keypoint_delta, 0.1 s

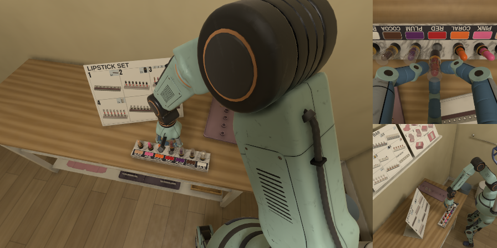R -62 628 337, 1 100 1, -74 0 67, 20, tips 0 -19 146, 16 8 145, -15 8 146. Base. Head -3 56. Camera 746, 0 83 56, 100 0 0

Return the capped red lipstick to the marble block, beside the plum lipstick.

R519493517497500503503500497t500500500i500500500m500500500 B500500500
